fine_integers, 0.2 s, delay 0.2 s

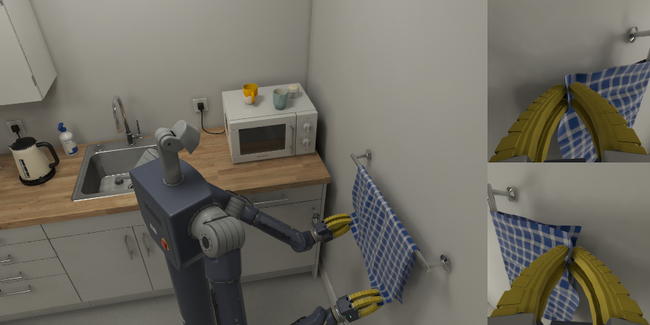R 468 -578 933, 79 -45 42, 37 -20 -91, 0. L 675 -268 946, 79 -45 42, -37 20 91, 1. Camera -364 -940 2176, 46 64 -61, 79 -61 -5
46758,-57800,93299,-6716,11653,-18153,18,67531,-26827,94554,10259,5941,9419,108

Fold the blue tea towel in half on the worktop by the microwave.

46760,-57795,93296,-6710,11650,-18155,29,67664,-26954,94198,10244,5951,9411,0
